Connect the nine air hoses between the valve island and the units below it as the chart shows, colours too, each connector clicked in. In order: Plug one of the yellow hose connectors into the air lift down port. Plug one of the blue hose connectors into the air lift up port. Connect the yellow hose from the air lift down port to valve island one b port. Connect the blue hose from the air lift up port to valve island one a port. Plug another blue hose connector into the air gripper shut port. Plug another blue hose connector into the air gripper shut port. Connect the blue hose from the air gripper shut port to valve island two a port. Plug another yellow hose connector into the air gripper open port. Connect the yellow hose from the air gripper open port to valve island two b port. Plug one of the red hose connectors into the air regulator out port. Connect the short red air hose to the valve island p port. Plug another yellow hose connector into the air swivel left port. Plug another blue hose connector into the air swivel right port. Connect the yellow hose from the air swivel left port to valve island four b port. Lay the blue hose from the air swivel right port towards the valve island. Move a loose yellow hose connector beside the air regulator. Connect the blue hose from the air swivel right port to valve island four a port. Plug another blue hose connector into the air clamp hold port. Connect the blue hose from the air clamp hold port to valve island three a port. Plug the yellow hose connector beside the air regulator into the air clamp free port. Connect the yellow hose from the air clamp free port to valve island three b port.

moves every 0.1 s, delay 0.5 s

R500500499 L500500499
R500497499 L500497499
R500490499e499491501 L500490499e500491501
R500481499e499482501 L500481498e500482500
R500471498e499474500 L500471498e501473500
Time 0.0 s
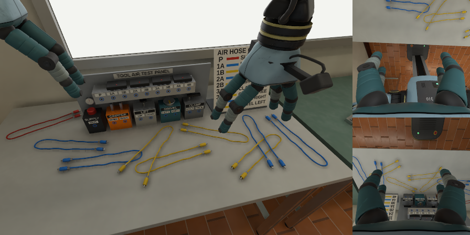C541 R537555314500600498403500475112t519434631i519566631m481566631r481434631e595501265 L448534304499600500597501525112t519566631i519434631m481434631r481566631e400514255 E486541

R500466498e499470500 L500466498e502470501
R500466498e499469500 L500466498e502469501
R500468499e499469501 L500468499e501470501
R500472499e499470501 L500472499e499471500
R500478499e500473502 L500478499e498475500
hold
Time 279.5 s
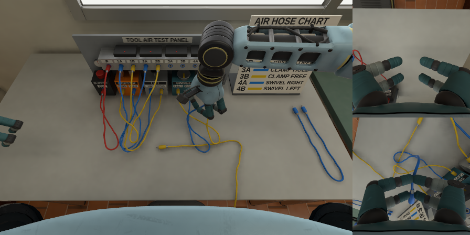C559 R519610324500600499436501576000t519497609i519510607m481512609r481490608e592546299 L388607295501600500400501500028t519522609i519478609m481478609r481522609e376539220 E500560

R498518526502464500500e484509506
R499525517502472500500e489511504
R501522512502482500500t500509492i500488492m500486489r500513490e493508502
R501514510t500507494i500491494m500489492r500510492
R501506509t500506496i500494497m500492495r500508495
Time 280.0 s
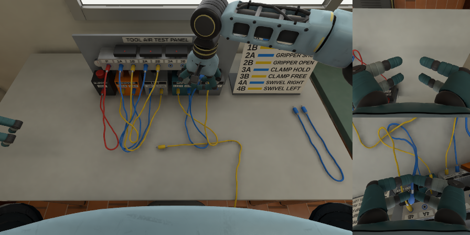C559 R518608343500600499404500527000t519497609i519509607m481512609r481490608e584546303 L388607295501600500400501500028t519522609i519478609m481478609r481522609e376539220 E500560

R500501508t500504497i500497499m500495497r500505497
Rt500503498i500498500m500496498r500503498
hold
Rt500504497i500497499m500495497r500505497
Ri500496498
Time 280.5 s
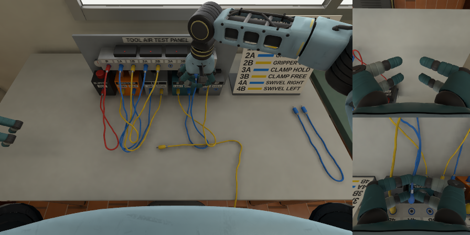C559 R517615350500600501400500497000t519497609i519509607m481512609r481490608e579549304 L388607295501600500400501500028t519522609i519478609m481478609r481522609e376539220 E500560

Rt500505496i500495497m500494496r500506496
Rt500503497i500497498m500495497r500504497
Rt500504497i500496498r500502499
Rr500501500
Ri500495498m500498500
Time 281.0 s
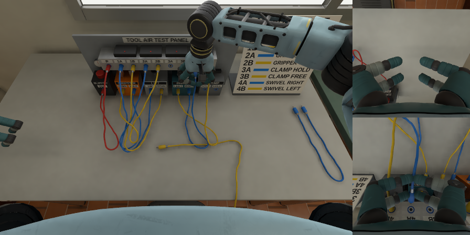C559 R517616352500600501400500496000t519496610i519510608m481513609r481490609e578550305 L388607295501600500400501500028t519522609i519478609m481478609r481522609e376539220 E500560

Rt500505496i500494497m500498499r500502499
Rt500506496m500497499r500503499
Rt500506495i500493496m500497498r500503498
Rt500507495i500492496m500496498r500504498
Rt500507494i500491495m500496497
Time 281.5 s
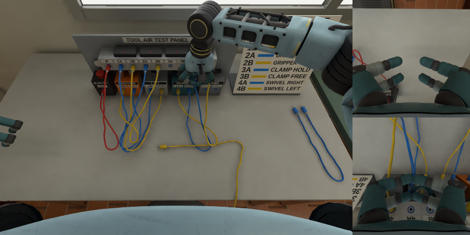C559 R517616352500600501400500496000t519497610i519510608m481509607r481494606e578550305 L388607295501600500400501500028t519522609i519478609m481478609r481522609e376539220 E500560

Ri500491494m500495496r500505497
Rt500508493i500490493
Ri500489493m500494496r500505496
Rt500509493r500506496
Rt500509492i500488492m500493495r500506495
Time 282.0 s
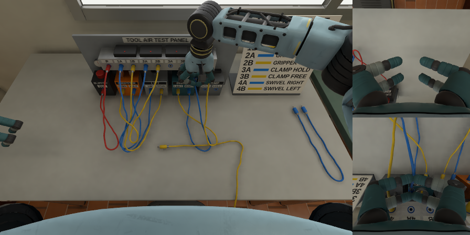C559 R517616352500600501400500496000t519497610i519510608m481507607r481495606e578550305 L388607295501600500400501500028t519522609i519478609m481478609r481522609e376539220 E500560

Rr500507495
Rt500510491i500487491m500492494
Rr500508494
Rt500511491i500486490m500491493
Rt500511490i500486489r500509493
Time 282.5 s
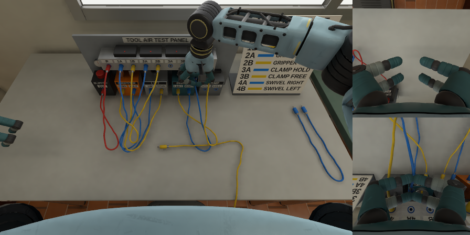C559 R517616352500600501400500496000t519497610i519510608m481507606r481496606e578550305 L388607295501600500400501500028t519522609i519478609m481478609r481522609e376539220 E500560

Ri500485489m500490492
Ri500485488
Rt500512490
Rr500509492
R502493497
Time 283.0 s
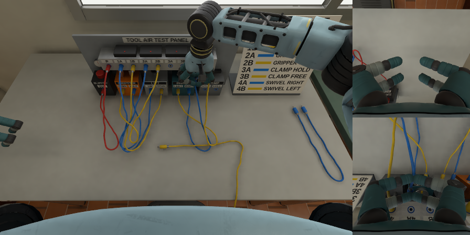C559 R517616352500600501400500496000t519497610i519510608m481507606r481496606e578550305 L388607295501600500400501500028t519522609i519478609m481478609r481522609e376539220 E500560

R503485494i500484488
R513476492499500500500
R526472492
R546480491498501500500
R564492489e549496478
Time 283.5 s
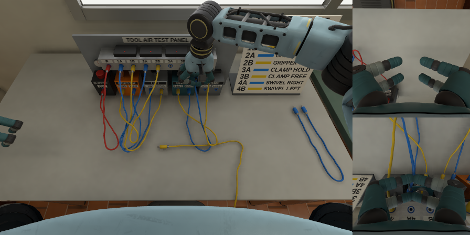C559 R517616352500600501400500496000t519497610i519510608m481507606r481496606e578550305 L388607295501600500400501500028t519522609i519478609m481478609r481522609e376539220 E500560

R574510487e553502473
R576526485499502500500e553509469
R565544486e541516473
R550559489498502500500e526521481
R533572494
